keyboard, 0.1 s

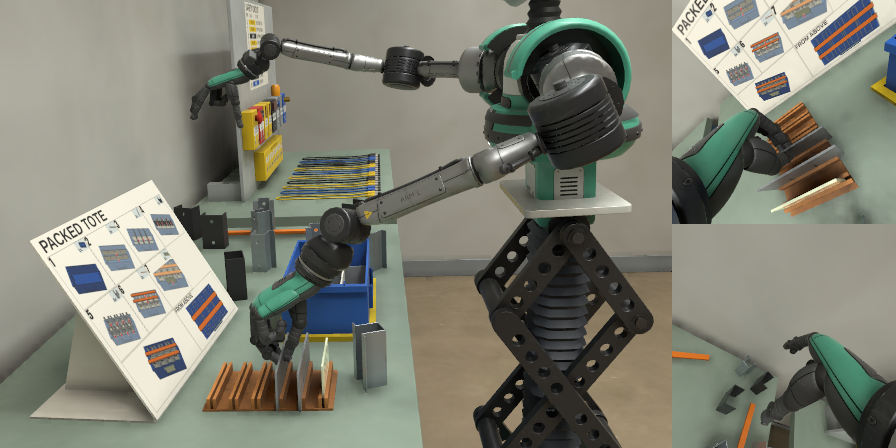R -303 176 1764, -20 98 3, -97 -21 14, 96, tips 15 -12 123, 23 106 124, 6 106 125, -10 40 66, -21 39 59. L -98 445 966, 1 100 -1, 100 -1 -6, 0, tips 15 -40 124, 21 -52 125, 7 -52 125, -10 -40 64, -21 -39 58. Base. Camera 507, -1 25 97, 100 4 0

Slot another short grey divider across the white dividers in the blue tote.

L> r1 ring 0 0 -1
